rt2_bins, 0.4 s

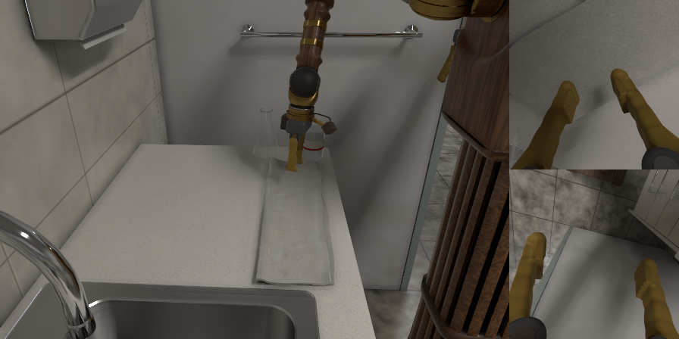R 363 23 256, -1 0 -100, 0 100 0, 100. L 201 474 73, -7 8 -99, -95 30 9, 39. Camera -712 521 538, 88 6 -47, 6 -100 -1

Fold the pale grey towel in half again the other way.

0 128 128 128 128 128 128 0 189 122 119 129 132 170 156
